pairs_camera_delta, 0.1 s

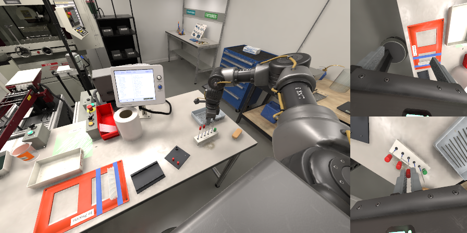R 195 35 776, 0 73 68, 17 -67 72, 11. L -535 251 276, 0 72 69, -2 -69 72, 110. Base. Camera 721, 0 -73 -69

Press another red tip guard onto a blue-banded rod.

R: position x=+0 y=+4 z=+4 rotation rx=+0.1 ry=+0.0 rz=+0.0 grip=-11 | L: position x=+0 y=+0 z=+0 | base forward=+0 left=+0 turn_left=+0.0
